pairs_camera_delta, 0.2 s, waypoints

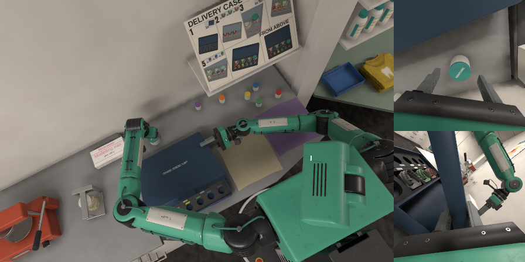R 34 76 1330, -89 45 -4, -34 -72 -60, 32. L -231 29 1414, 14 24 96, -99 -2 15, 80. Base. Camera 1365, -14 -37 -92

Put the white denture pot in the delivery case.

R: position x=-2 y=-1 z=+0 rotation rx=-0.5 ry=+0.2 rz=+0.2 grip=-3 | L: position x=+2 y=+2 z=+14 grip=-10 | base forward=+0 left=+1 turn_left=+0.0
